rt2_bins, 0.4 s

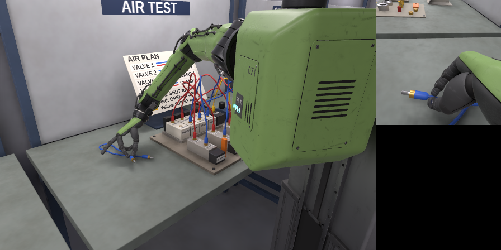R 340 -488 887, -7 47 -88, 99 10 -3, 0, tips 20 38 124, 21 56 125, 6 33 91, -18 144 97. Base. Camera 300 370 1361, -19 -90 -39, -98 20 0

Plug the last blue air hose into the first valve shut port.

0 130 135 127 144 128 107 254 128 128 128 128 128 128 128 128 128 128 128 128 128 128 128
